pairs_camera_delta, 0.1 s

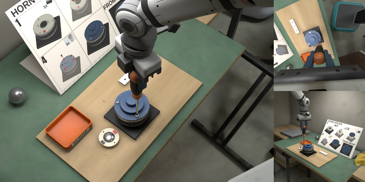R 1 -27 918, -1 54 84, 59 68 -43, 29. Camera 1014, 1 -54 -84

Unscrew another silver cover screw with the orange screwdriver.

position x=+0 y=+2 z=+4 rotation rx=+0.2 ry=-0.1 rz=+0.0 grip=-28
